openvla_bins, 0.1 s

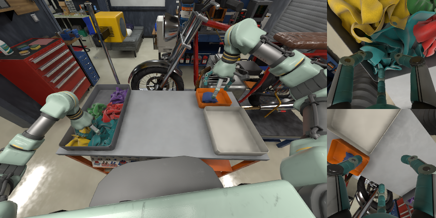R 264 -102 558, 0 65 76, -99 8 -8, 99, tips 0 -57 147, 50 29 147, -50 29 146. L -397 126 614, 1 65 76, -12 -75 65, 48, tips 0 32 147, 28 -16 147, -27 -16 147. Base. Head -7 50. Camera 1536, 0 -64 -77

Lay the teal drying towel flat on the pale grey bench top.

128 128 128 128 128 128 178 128 128 128 128 128 128 128 128 128 130 135 135 127 129 130 86 128 128 128 128 128 128 128 128 128 128 128 128 128 128
